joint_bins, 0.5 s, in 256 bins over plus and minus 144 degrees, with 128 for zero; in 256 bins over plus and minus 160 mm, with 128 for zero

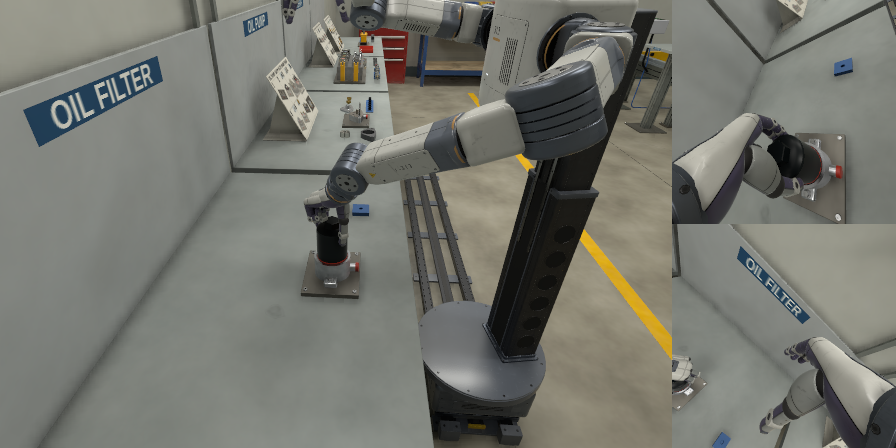R joints 97 8 -54 88 55 -115 62, 556 7 534, 0 0 -100, 100 0 0, 96, tips 15 -12 123, 21 106 124, 4 106 125, -13 107 122, -28 104 102. L joints 89 52 -117 95 111 -29 -37, 546 205 126, 0 0 -100, -46 89 0, 63, tips 16 -7 125, 23 -86 126, 6 -85 126, -10 -42 56, -22 -42 51. Torso joints 783. Base. Camera 599 944 618, -7 -84 -54, -100 9 -1

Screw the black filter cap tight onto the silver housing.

128 128 128 128 128 128 128 255 128 128 128 128 128 128 128 128 128 128 128 128 128 128 128 121 118 140 108 140 94 80 129 126 127 127 128 128 128 128 127 128 128 127 128 128 128 128 129 128 128 128
